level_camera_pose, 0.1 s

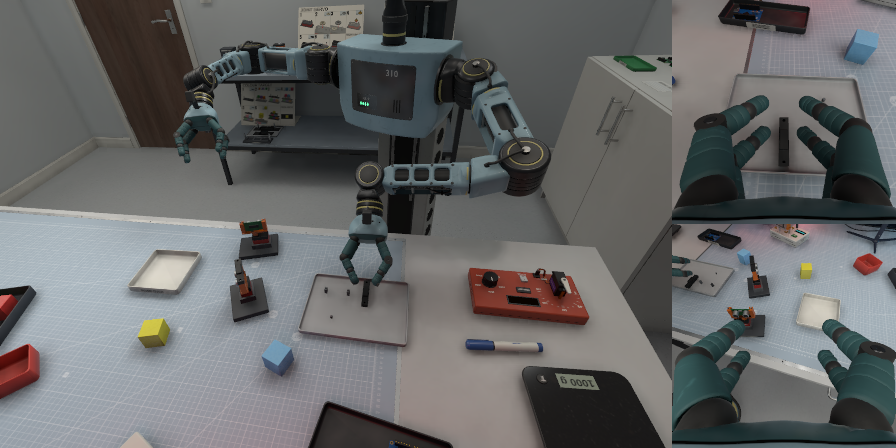R -369 397 811, 10 57 -82, -99 0 -12, 75, tips 19 -46 131, 19 46 131, -19 46 131, -19 -46 131. L 27 550 495, -12 60 -79, -99 0 15, 29, tips 19 22 131, 19 -23 131, -19 -23 131, -19 22 131. Base. Camera 616, -4 63 78, 100 6 0
R408599453510557418401500488075t500500500i500500500m500500500r500500500 L507637374488560421401500515029t500500500i500500500m500500500r500500500 B500500500

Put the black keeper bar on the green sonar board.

L507639374488560421401500515029r500501499
